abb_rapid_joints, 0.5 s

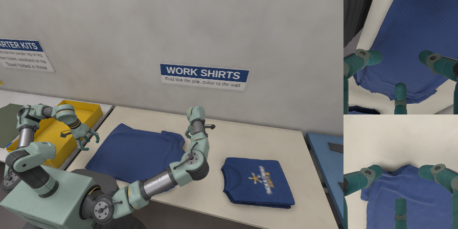R joints 125 58 -124 78 -105 93 7, 561 -481 236, 23 -3 -97, -91 34 -22, 55, tips 0 -36 147, 30 18 147, -31 18 146. L joints 106 36 -74 128 -105 113 119, 350 101 275, 6 -15 -99, 50 86 -10, 56, tips 0 36 147, 31 -18 146, -31 -18 147. Torso joints 323. Base. Camera -148 -550 1045, 72 22 -66, 25 -97 -4
T_ROB_R: MoveAbsJ [125.2,58.0,-124.4,77.5,-104.7,93.1,6.9], vmax, fine, tool0;
T_ROB_R: g_MoveTo 55.2;
T_ROB_R: Set_thumb [0.0,-35.7,146.8];
T_ROB_R: Set_index [30.4,17.8,146.6];
T_ROB_R: Set_middle [-31.2,17.9,146.3];
T_ROB_L: MoveAbsJ [106.3,36.2,-73.8,128.4,-104.9,113.5,119.0], vmax, fine, tool0;
T_ROB_L: g_MoveTo 55.6;
T_ROB_L: Set_thumb [0.0,35.7,146.9];
T_ROB_L: Set_index [31.3,-18.1,146.2];
T_ROB_L: Set_middle [-30.8,-17.9,146.8];
Set_torso [322.5];
Set_base [0.0,0.0,0.0];

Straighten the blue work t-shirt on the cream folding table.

T_ROB_R: MoveAbsJ [131.4,60.7,-125.5,82.1,-108.9,101.2,25.8], vmax, fine, tool0;
T_ROB_R: g_MoveTo 55.3;
T_ROB_R: Set_thumb [0.0,-35.9,146.4];
T_ROB_R: Set_index [30.1,17.7,146.1];
T_ROB_R: Set_middle [-31.0,18.4,146.4];
T_ROB_L: MoveAbsJ [113.8,51.1,-81.0,124.1,-105.0,123.3,94.8], vmax, fine, tool0;
T_ROB_L: g_MoveTo 55.3;
T_ROB_L: Set_thumb [0.0,35.5,146.9];
T_ROB_L: Set_index [31.1,-17.9,146.2];
T_ROB_L: Set_middle [-31.5,-18.3,146.0];
